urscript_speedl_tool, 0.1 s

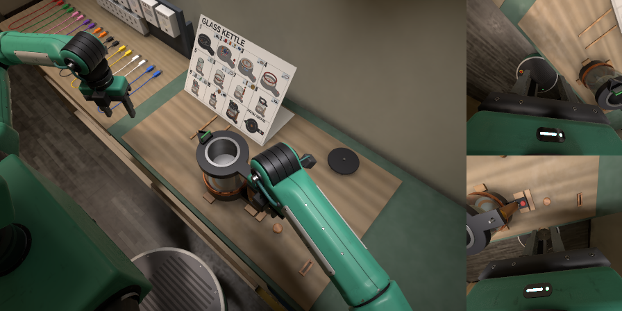R 49 692 260, 0 100 0, 67 0 -74, 26. L -358 643 534, 1 100 0, 100 -1 -9, 59. Base. Camera 916, -5 86 51, 100 6 0

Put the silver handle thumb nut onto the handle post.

speedl(in_tool([0.046, -0.107, -0.053, 0.00, 0.00, 0.00]), a=5) # right
rq_move(207) # right
speedl(in_tool([0.000, 0.000, 0.000, 0.00, 0.00, 0.00]), a=5) # left
rq_move(118) # left
set_base([0.000, 0.000, 0.00])
